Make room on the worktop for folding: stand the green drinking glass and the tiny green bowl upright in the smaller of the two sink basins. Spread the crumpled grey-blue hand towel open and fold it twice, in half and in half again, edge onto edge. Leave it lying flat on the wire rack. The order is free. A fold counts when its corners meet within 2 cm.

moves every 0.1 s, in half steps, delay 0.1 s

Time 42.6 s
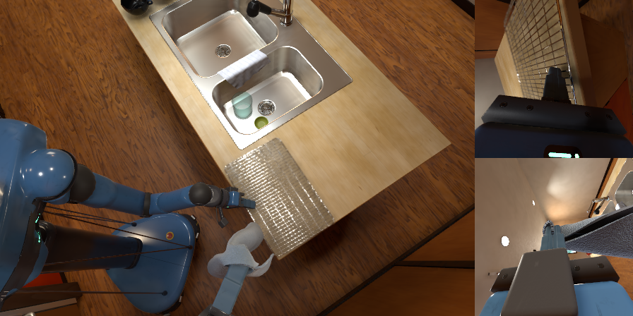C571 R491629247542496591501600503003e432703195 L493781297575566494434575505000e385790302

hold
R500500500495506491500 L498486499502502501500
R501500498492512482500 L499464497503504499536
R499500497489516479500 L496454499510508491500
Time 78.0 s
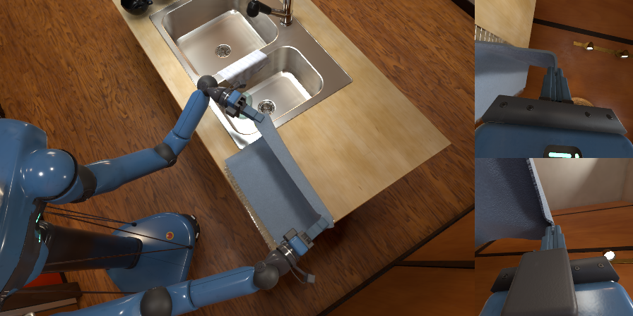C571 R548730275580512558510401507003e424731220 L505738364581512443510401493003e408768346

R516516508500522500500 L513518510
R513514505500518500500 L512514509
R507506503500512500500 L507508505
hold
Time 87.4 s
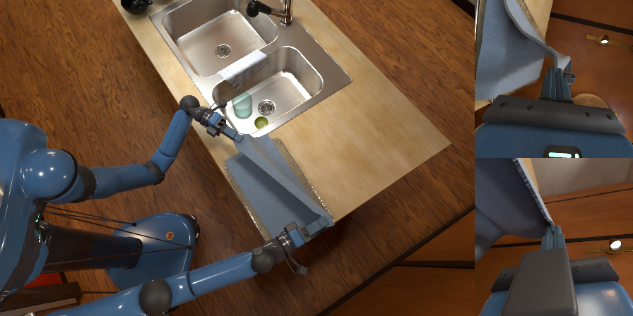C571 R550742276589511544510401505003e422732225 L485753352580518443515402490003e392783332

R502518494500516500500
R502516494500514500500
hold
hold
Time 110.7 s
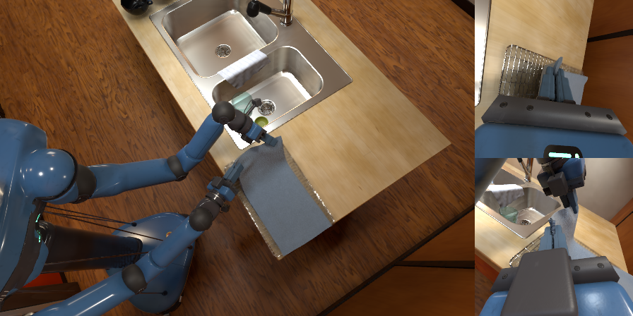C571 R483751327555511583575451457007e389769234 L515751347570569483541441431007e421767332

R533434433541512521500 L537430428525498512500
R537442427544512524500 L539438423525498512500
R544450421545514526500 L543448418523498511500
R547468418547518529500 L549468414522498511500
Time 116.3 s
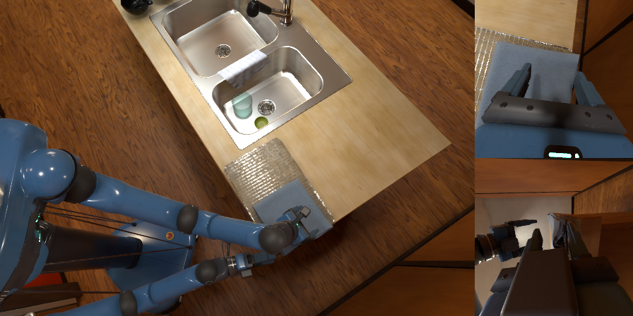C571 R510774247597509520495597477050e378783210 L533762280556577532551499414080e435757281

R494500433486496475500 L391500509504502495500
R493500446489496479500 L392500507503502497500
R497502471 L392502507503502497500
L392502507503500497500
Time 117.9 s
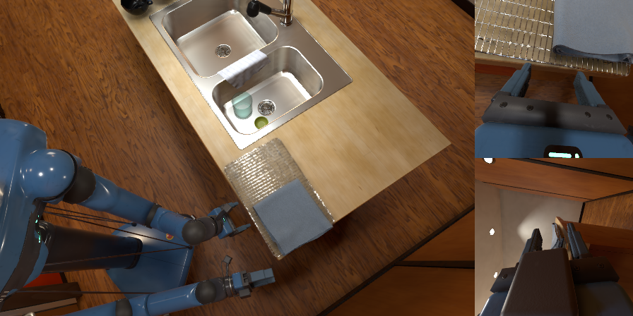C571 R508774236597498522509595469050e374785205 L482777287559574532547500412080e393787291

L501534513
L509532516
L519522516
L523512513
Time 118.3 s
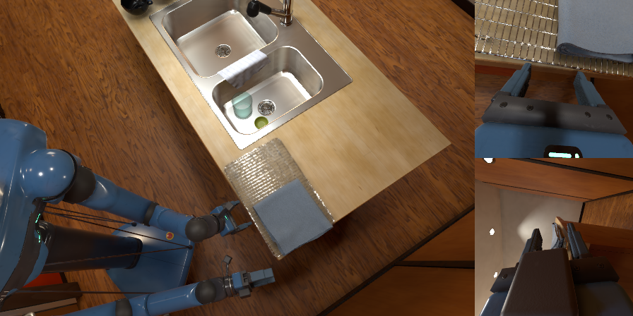C571 R508774236597498522509595469050e374785205 L485783291559574532548500412080e390788293

L523504513
L524500516
L528498517
L532498521500498500500
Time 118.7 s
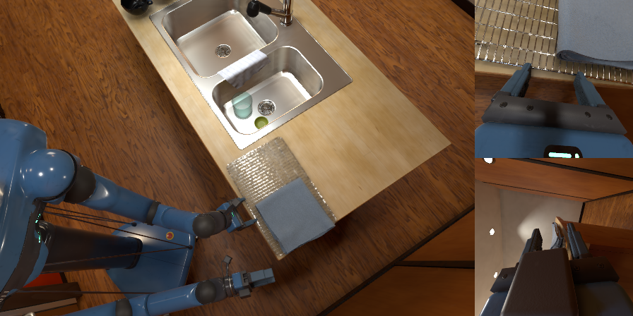C571 R508774236597498522509595469050e374785205 L490784294559575532547500412080e394787294

L538500524
L543500528
L547500529
L548500530500498500500
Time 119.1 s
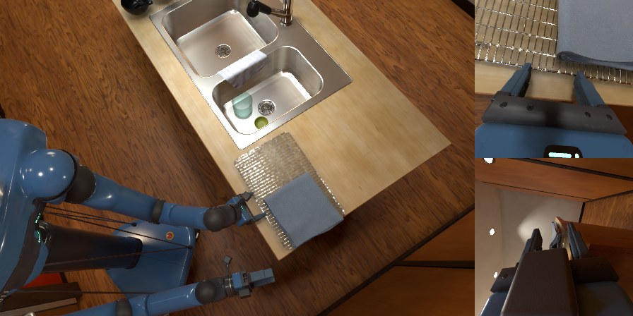C571 R508774236597498522509595469050e374785205 L500784300558575532548500412080e401785294

L546500531
L548502530501498498500
L548502530
L548502530
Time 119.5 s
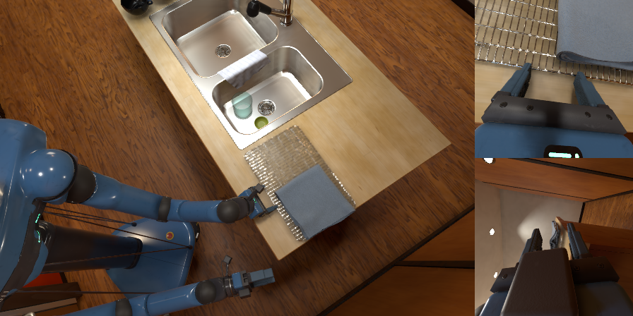C571 R508774236597498522509595469050e374785205 L511784306558574533549500413080e409781296

L548502532500498500500
L550502532
L548502530
L548500530
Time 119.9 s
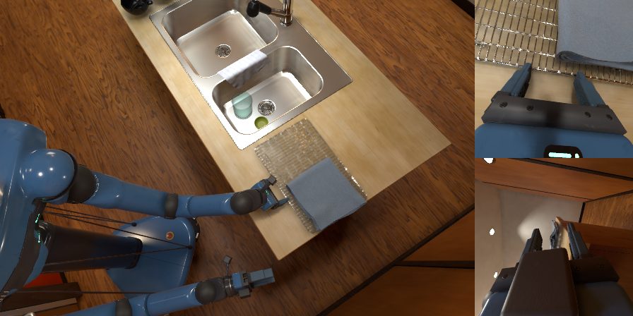C571 R508774236597498522509595469050e374785205 L522784313558574533550500413080e417777298

L548500530500498500500
L550502532
L548502532
L548500530
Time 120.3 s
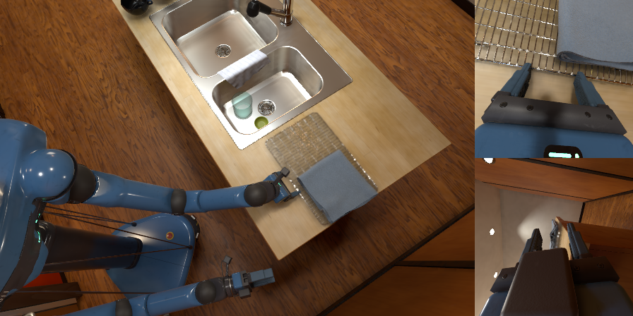C571 R508774236597498522509595469050e374785205 L533784320558574534551500414080e425770301

L548500530500498500500
L548500530
L548500532
L548500532
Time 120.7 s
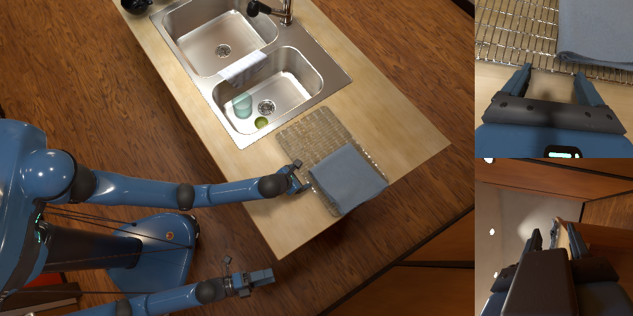C571 R508774236597498522509595469050e374785205 L544784326557575534552500414080e433762304

L546500531
L542500529
L539500526
L534500522
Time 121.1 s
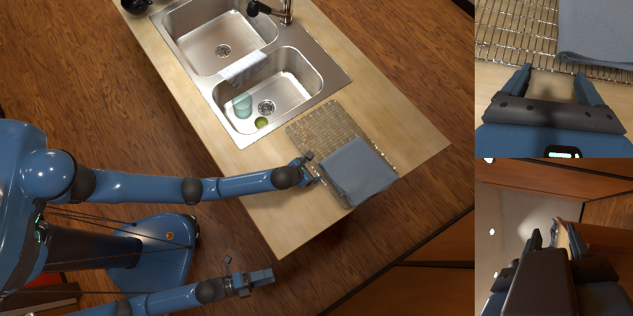C571 R508774236597498522509595469050e374785205 L553784333557575534552500414080e441752307

L528500517
L521500513
L513500510
L507500505
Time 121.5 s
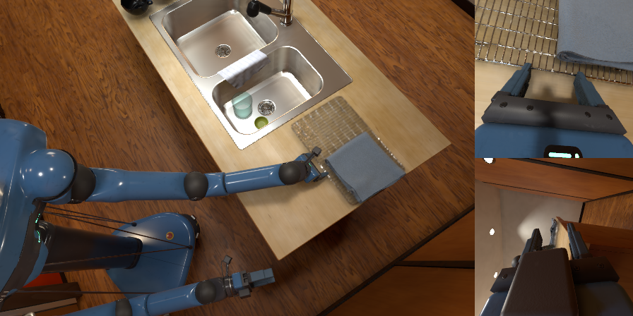C571 R508774236597498522509595469050e374785205 L558784336557575534552500414080e445745309

hold
L502500501
hold
L498498499
L481490488
L459478478
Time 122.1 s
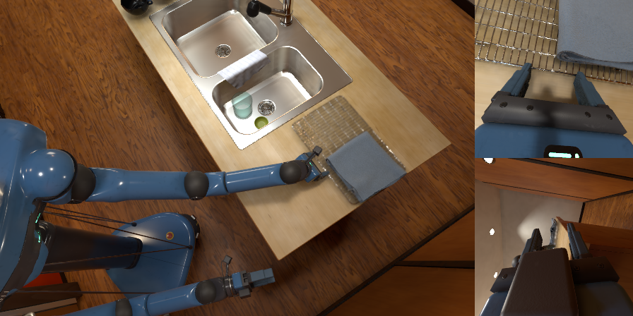C571 R508774236597498522509595469050e374785205 L558784336557575534552500414080e445746309

L440462472
L430446470
L426440471
L426440471
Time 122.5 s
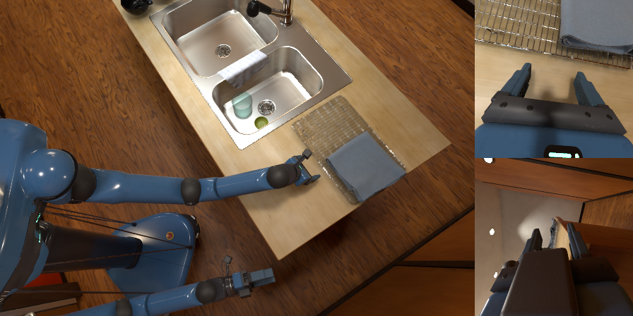C571 R508774236597498522509595469050e374785205 L544774330558574534551499414080e435761305

L426442471
L430446475
L456466485
hold
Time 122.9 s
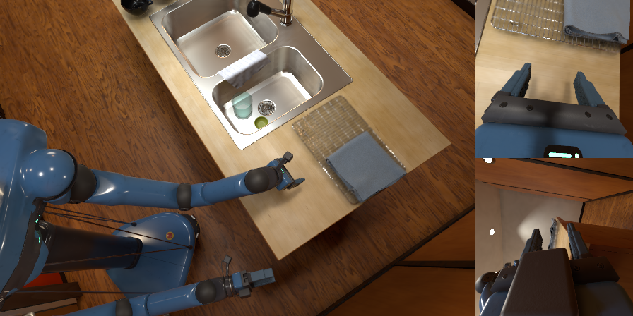C571 R508774236597498522509595469050e374785205 L529762324558574534551499414080e430766303

hold
hold
hold
hold
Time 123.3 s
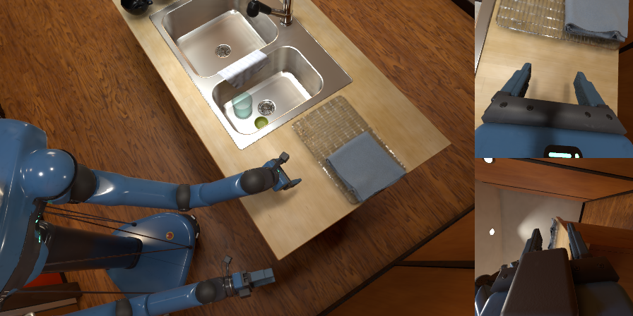C571 R509774236597498522509595469050e374785205 L528762324557574534552500414080e430765303

L499496497
hold
hold
hold
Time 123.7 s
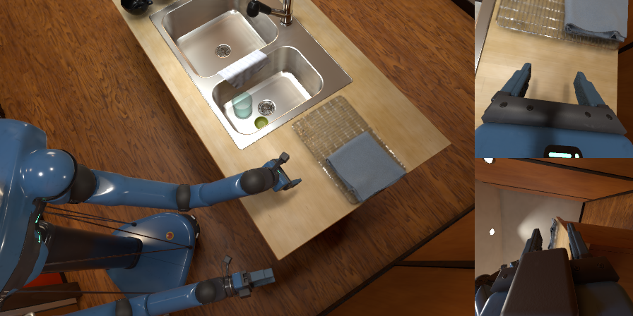C571 R508774236597498522509595469050e374785205 L528761323557574534552500414080e431765303

hold
hold
hold
hold
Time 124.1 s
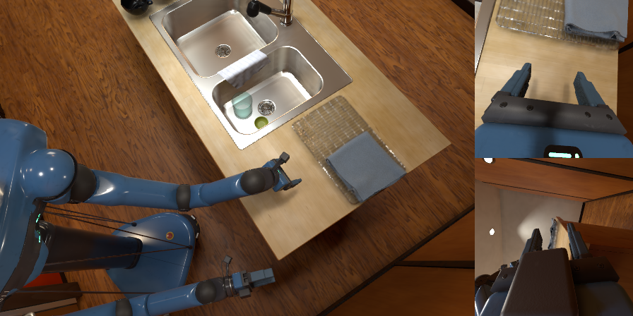C571 R508774236597498522509595469050e374785205 L528761323557574534552500414080e431765303

hold
hold
hold
hold
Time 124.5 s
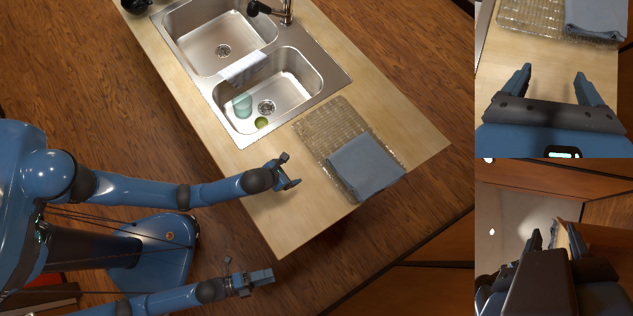C571 R508774236597498522509595469050e374785205 L528761323557574534552500414080e431765303

done
